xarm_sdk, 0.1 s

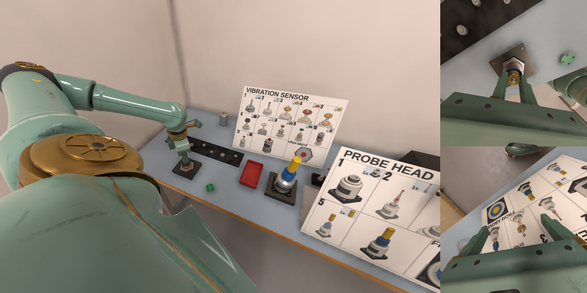R 548 -226 250, 0 0 -100, -5 100 0, 110. L 271 458 79, 0 -1 -100, -30 -96 0, 25. Base. Head 48 45. Camera 111 60 545, 47 53 -71, 74 -67 0
right.set_servo_cartesian([547.5, -226.3, 249.6, 180.0, -0.1, -177.0])
right.set_gripper_position(850)
left.set_servo_cartesian([270.9, 458.5, 79.3, 179.8, -0.3, -17.2])
left.set_gripper_position(190)
base.move(0.0, 0.0, 0.0)
head.move(47.9, 44.9)

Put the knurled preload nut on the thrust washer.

right.set_servo_cartesian([547.5, -226.1, 249.7, 180.0, 0.0, -177.0])
left.set_servo_cartesian([270.5, 459.4, 79.0, 179.8, -0.2, -17.2])
left.set_gripper_position(299)
base.move(0.1, 0.0, 0.0)
